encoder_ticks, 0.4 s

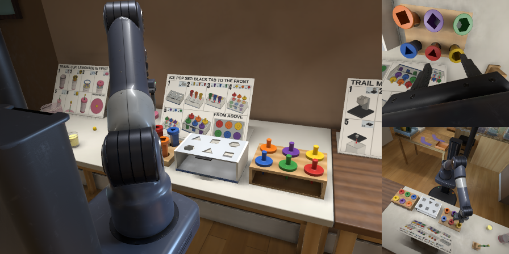R joints -32 52 57 0 71 10, 546 308 185, 0 -1 -100, -39 92 -1, 66. Torso joints 547. Base. Camera -326 -326 596, 81 39 -43, 41 -91 -6
1679,2641,2699,2044,2857,2157,66,547,0,0,2048

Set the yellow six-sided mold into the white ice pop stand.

1656,2739,2555,2046,2900,2157,66,547,0,0,2048
